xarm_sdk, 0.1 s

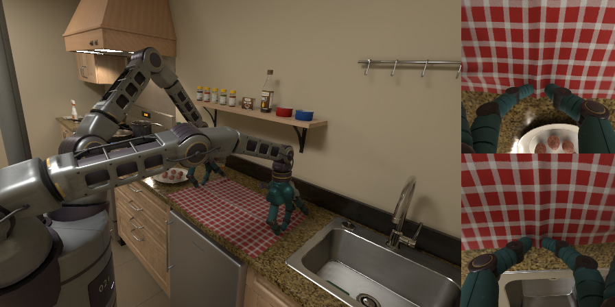R 809 320 31, 11 -4 -99, 70 71 5, 18, tips 0 -27 232, 37 165 206, 0 19 235, -37 164 207. L 387 744 31, 3 2 -100, -70 -71 -4, 23, tips 0 29 232, 37 -165 206, 0 -22 235, -37 -164 207. Camera 541 -620 669, 2 95 -31, 100 0 7
right.set_servo_cartesian([808.6, 319.8, 31.3, 177.2, 6.1, 135.1])
right.set_gripper_position(77)
right.move_thumb(0.0, -27.2, 232.0)
right.move_index(36.8, 164.5, 206.5)
right.move_middle(0.0, 19.5, 235.0)
right.move_ring(-36.8, 164.4, 206.5)
left.set_servo_cartesian([387.4, 744.0, 30.6, -177.9, -0.1, -44.7])
left.set_gripper_position(96)
left.move_thumb(0.0, 28.7, 231.7)
left.move_index(36.8, -164.5, 206.4)
left.move_middle(0.0, -22.3, 234.5)
left.move_ring(-36.8, -164.0, 206.7)

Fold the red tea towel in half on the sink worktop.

right.set_servo_cartesian([809.5, 321.2, 28.3, 176.8, 6.1, 135.1])
right.set_gripper_position(37)
right.move_thumb(0.0, -22.2, 232.0)
right.move_index(36.9, 164.5, 206.5)
right.move_middle(0.0, 13.5, 235.0)
right.move_ring(-36.9, 163.7, 206.6)
left.set_servo_cartesian([387.8, 744.5, 28.1, -177.6, -0.2, -44.7])
left.set_gripper_position(62)
left.move_thumb(0.0, 24.2, 231.7)
left.move_index(36.9, -164.5, 206.5)
left.move_middle(0.0, -17.3, 234.5)
